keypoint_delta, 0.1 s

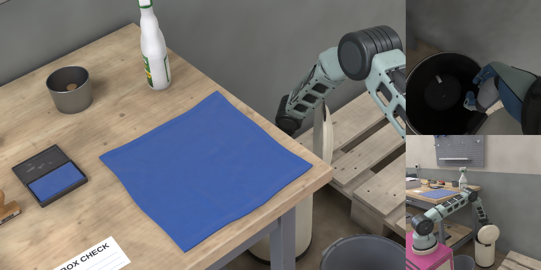R 98 1435 1415, 5 96 -27, -34 27 90, 12, tips 14 22 91, 14 57 91, 5 37 62, -8 34 56, -18 33 50. Camera 1852, -7 68 73, 100 10 0

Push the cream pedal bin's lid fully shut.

R501494503501499497499501505t500500500i500500500m500500500l500500500
